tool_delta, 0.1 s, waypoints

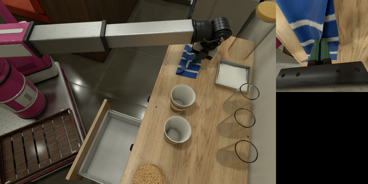R 274 633 509, -17 98 6, 92 18 -34, 2. Camera 1467, 0 89 46, 100 0 0

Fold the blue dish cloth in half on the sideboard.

R500509503507500500498
